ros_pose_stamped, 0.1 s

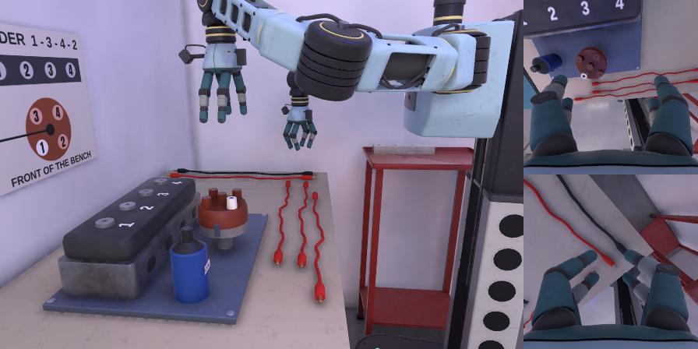R 436 -248 117, 0 0 -100, -62 -79 0, 35, tips 19 -25 131, 19 26 131, -19 26 131, -19 -26 131. L 504 268 286, 0 0 -100, 0 -100 0, 112, tips 19 66 131, 19 -66 131, -19 -66 131, -19 66 131. Base. Camera 227 970 366, 27 -92 -28, -96 -27 -2
right_pose: {position: {x: 0.4358, y: -0.2479, z: 0.1171}, orientation: {x: 0.945, y: -0.326, z: -0.001, w: 0.001}}
right_gripper: {position: 0.0349}
right_thumb: {thumb_x: 0.0186, thumb_y: -0.0254, thumb_z: 0.1308}
right_index: {index_x: 0.0186, index_y: 0.0257, index_z: 0.1309}
right_middle: {middle_x: -0.0186, middle_y: 0.0256, middle_z: 0.1309}
right_ring: {ring_x: -0.0186, ring_y: -0.0256, ring_z: 0.1309}
left_pose: {position: {x: 0.5039, y: 0.2680, z: 0.2860}, orientation: {x: 1.000, y: 0.000, z: -0.001, w: 0.000}}
left_gripper: {position: 0.1117}
left_thumb: {thumb_x: 0.0186, thumb_y: 0.0661, thumb_z: 0.1310}
left_index: {index_x: 0.0186, index_y: -0.0661, index_z: 0.1310}
left_middle: {middle_x: -0.0186, middle_y: -0.0661, middle_z: 0.1310}
left_ring: {ring_x: -0.0186, ring_y: 0.0662, ring_z: 0.1310}
base: {forward: 0.0000, left: 0.0000, turn_left: 0.000}

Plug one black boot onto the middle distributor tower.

right_pose: {position: {x: 0.4341, y: -0.2487, z: 0.1045}, orientation: {x: 0.977, y: -0.212, z: -0.001, w: 0.001}}
right_gripper: {position: 0.0350}
right_thumb: {thumb_x: 0.0186, thumb_y: -0.0250, thumb_z: 0.1315}
right_index: {index_x: 0.0186, index_y: 0.0254, index_z: 0.1316}
right_middle: {middle_x: -0.0186, middle_y: 0.0254, middle_z: 0.1316}
right_ring: {ring_x: -0.0186, ring_y: -0.0254, ring_z: 0.1316}
left_pose: {position: {x: 0.5039, y: 0.2683, z: 0.2860}, orientation: {x: 1.000, y: 0.000, z: -0.001, w: 0.000}}
